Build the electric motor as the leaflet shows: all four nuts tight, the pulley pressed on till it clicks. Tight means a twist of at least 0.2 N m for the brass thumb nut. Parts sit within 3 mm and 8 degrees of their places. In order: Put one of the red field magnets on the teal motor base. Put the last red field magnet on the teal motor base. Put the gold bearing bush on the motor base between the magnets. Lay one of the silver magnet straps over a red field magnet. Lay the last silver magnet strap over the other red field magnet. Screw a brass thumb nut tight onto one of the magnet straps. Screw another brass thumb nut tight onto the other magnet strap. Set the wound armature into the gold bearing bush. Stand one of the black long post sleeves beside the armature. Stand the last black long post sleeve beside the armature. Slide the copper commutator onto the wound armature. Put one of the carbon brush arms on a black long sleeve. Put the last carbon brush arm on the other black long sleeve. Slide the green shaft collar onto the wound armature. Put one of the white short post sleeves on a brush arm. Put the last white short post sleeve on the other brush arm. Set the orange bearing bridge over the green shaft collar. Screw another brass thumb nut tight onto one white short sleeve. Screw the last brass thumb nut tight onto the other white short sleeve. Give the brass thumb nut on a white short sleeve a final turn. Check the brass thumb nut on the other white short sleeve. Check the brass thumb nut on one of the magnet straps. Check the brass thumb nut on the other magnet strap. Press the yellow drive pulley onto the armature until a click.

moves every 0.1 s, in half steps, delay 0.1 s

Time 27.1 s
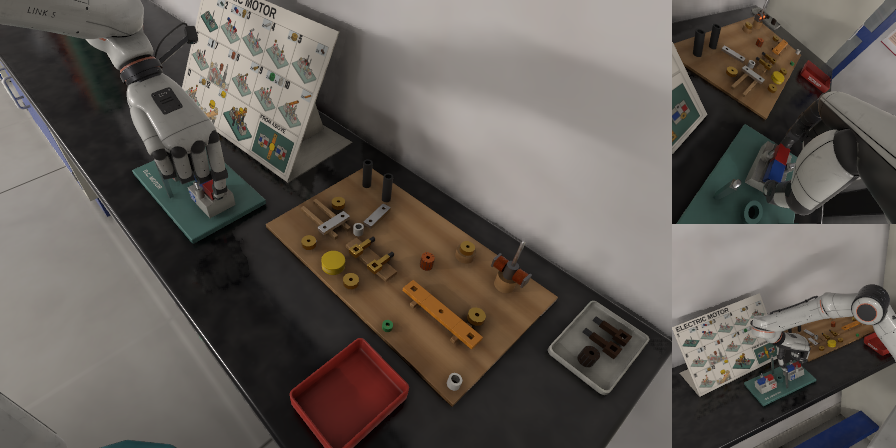C547 R440636405501600500565499424037t521526676i521605678m509564589r486561580l469559572e386528337

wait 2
R499500497
hold
Rt501516498i502484498
R499500497502498501500t500499500i500499500
Ri500501500
Rt500499500i500501500
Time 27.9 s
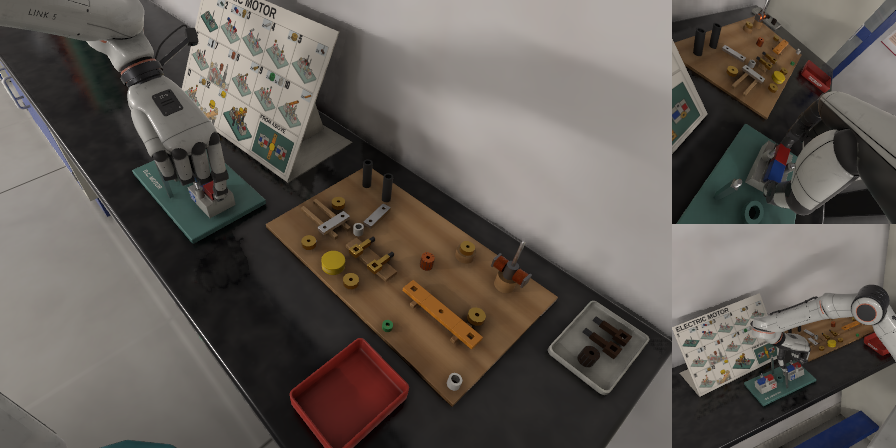C547 R440636405501600500566499425038t521525676i521605678m509564589r486561580l469559572e386528337

R501500498500502500500t500499500i500502500
Rt500498500i500502500
R501488498t500494500i500508500m500499506r500497504l501498504
R502468497500498500500i501507500m500499508r500495505l500498504
R514450492500494500500t500497500m500499508r500498509l501498508
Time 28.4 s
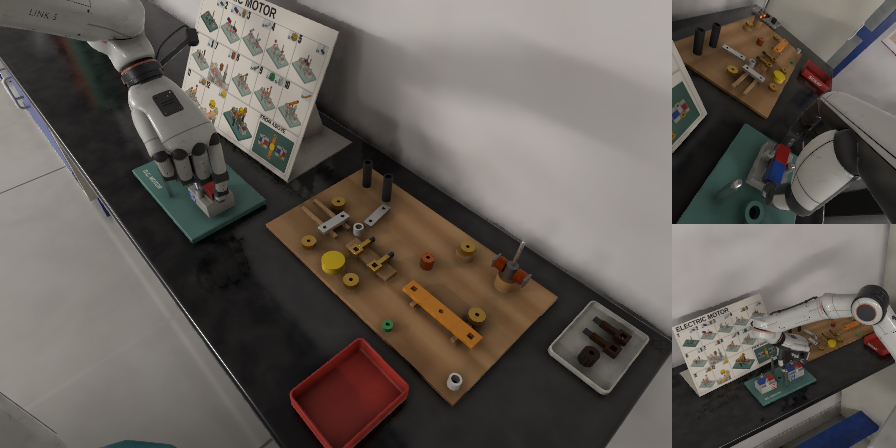C547 R440636405501600500565499424044t521521676i521609678m509564590r486560580l469559573e386528337

R537438486500492500500m500500509r500499505l501498506
R566442478500490500500m500499508r500500504l500500505
R592454471500486500500m500499506r500500503l500500502
R610468465500482500500m500500503r500500503l500500503
R616480462499478497500r500500503
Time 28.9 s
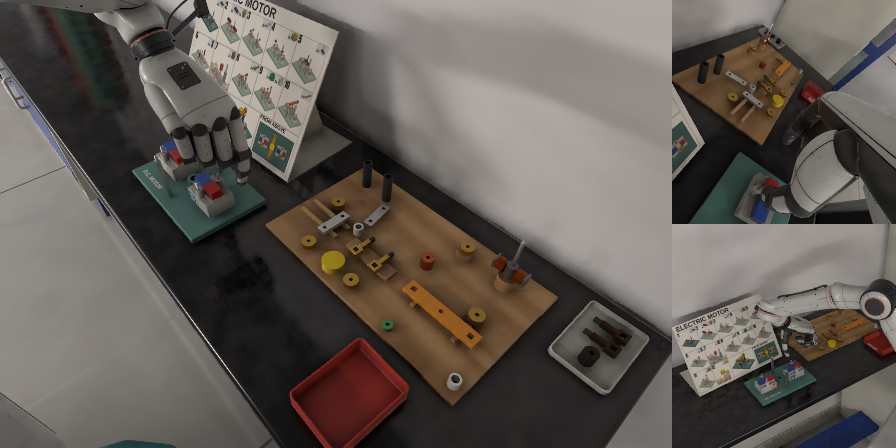C547 R453622401501600500572499431049t521518676i521615678m509562604r486557589l469556582e389524330

R617486461499476497500m500500501r500500503
R617492461499476497500l501500501
R617492461500476496500
R616494462500474496500
R616494462500474496500
